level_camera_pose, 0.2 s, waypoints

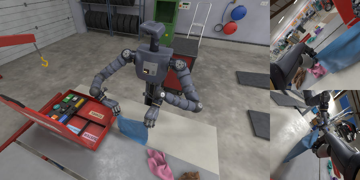R -129 748 568, 25 90 -36, 91 -35 -23, 0, tips 14 45 122, 21 57 126, 4 54 124, -13 50 122, -28 53 109. L 87 746 476, -10 96 -24, 50 26 83, 0, tips 15 -44 122, 21 -55 125, 4 -55 124, -13 -52 122, -28 -53 109. Base. Camera 982, 1 67 74, 100 -1 0
R468687392525590464591465477000t500500500i500500500m500500500r500500500l500500500 L522687369490596476550526583000t500500500i500500500m500500500r500500500l500500500 B500500500

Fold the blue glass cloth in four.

R470689394526590465591465476000t503512495i499489496m500498499l500501500 L524689372491597478550524583000t502489495i499508496m500501500r500498500
